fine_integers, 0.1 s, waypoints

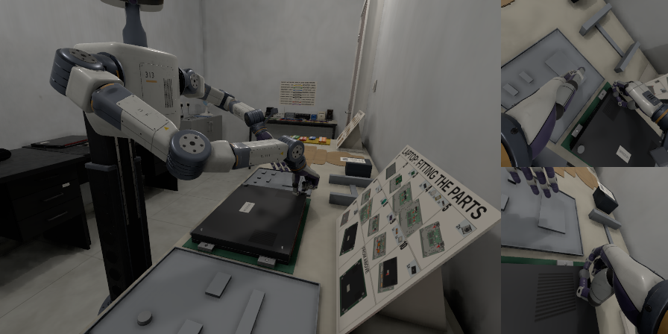R 599 155 19, 1 2 -100, 49 87 2, 8, tips 16 31 107, 20 63 109, 6 45 70, -10 42 62, -21 40 56. L 465 256 111, 30 -81 -50, -54 -58 61, 30, tips 56 -104 74, 27 -143 97, 4 -154 102, -18 -145 97, -40 -123 85. Base. Camera 688 -690 380, -31 90 -30, 94 33 3
59925,15486,1924,7916,30369,385,819,1594,3091,10736,1975,6312,10887,640,4508,6976,-976,4209,6174,-2096,4024,5583,46516,25589,11065,21238,-4619,6699,2954,5589,-10401,7413,2679,-14342,9713,430,-15369,10174,-1772,-14498,9744,-3970,-12293,8531,0,0,0

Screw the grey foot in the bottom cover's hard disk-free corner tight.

59911,15593,1907,7924,30374,365,668,1794,2891,10636,1774,6412,10787,640,4508,6897,-981,4197,5995,-2149,4029,5492,46543,25638,11040,21292,-4589,6734,2888,5773,-10344,7314,2657,-14242,9789,432,-15276,10263,-1755,-14376,9866,-3965,-12248,8527,0,28,0
